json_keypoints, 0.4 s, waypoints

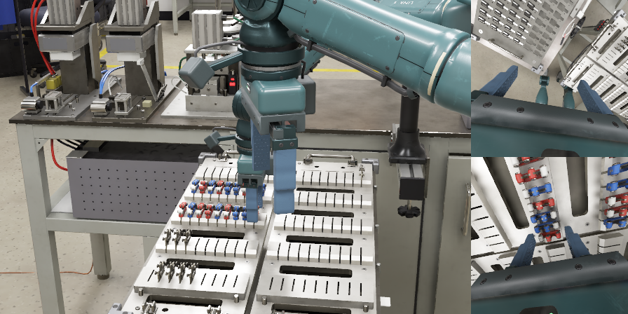R 456 -340 834, 0 0 -100, -33 -95 0, 55. L 530 174 1118, 0 0 -100, 0 -100 0, 110. Base. Camera 681 889 1432, -14 -92 -37, -99 16 -2
{"right": {"points": [455.8, -339.9, 954.4, 468.0, -304.6, 834.4, 443.8, -375.0, 834.3]}, "left": {"points": [530.5, 174.2, 1238.3, 530.5, 109.2, 1118.4, 530.5, 239.2, 1118.3]}, "base": [0.0, 0.0, 0.000]}

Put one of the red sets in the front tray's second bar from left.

{"right": {"points": [455.7, -339.8, 954.5, 460.9, -325.7, 834.5, 451.2, -354.1, 834.5]}, "left": {"points": [530.4, 174.1, 1238.2, 530.4, 109.1, 1118.2, 530.4, 239.1, 1118.2]}, "base": [-0.4, -0.3, 0.000]}
